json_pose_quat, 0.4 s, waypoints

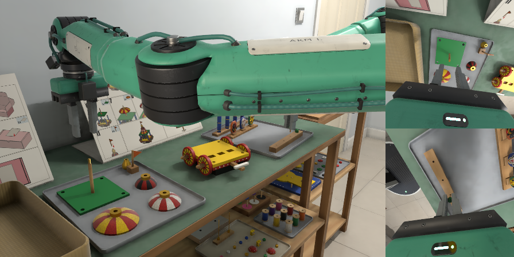R 519 -252 62, 1 1 -100, 95 -31 0, 11. L 769 357 170, 0 0 -100, -19 -98 0, 30. Base. Camera 129 815 436, 56 -76 -33, -81 -59 0
{"right": {"position": [0.519, -0.252, 0.062], "rotation": [0.003, -0.808, -0.589, -0.007], "gripper": 0.011}, "left": {"position": [0.769, 0.357, 0.170], "rotation": [0.002, -0.995, 0.096, 0.002], "gripper": 0.030}, "base": [0.000, 0.000, 0.000]}

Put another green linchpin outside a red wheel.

{"right": {"position": [0.538, -0.176, 0.103], "rotation": [0.003, -0.808, -0.589, -0.006], "gripper": 0.000}, "left": {"position": [0.770, 0.357, 0.169]}}
